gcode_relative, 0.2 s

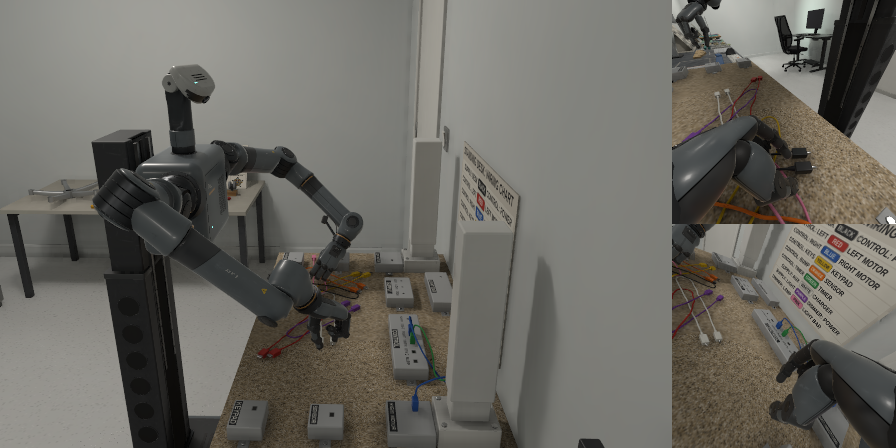R 448 -335 145, -2 6 -100, 86 52 2, 15, tips 17 25 124, 25 68 125, 6 43 75, -13 40 66. L 372 242 36, -50 18 -85, 19 98 9, 15, tips 17 -25 124, 25 -68 125, 6 -44 75, -13 -40 67. Base. Camera 497 -1399 808, -3 94 -34, 100 3 0

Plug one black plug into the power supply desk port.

T1 G91 G1 X0.5 Y0.9 Z0.8 A0.0 B0.0 C0.0 S14.5
T2 G91 G1 X0.0 Y0.0 Z0.0 A0.0 B0.0 C0.0 S14.9
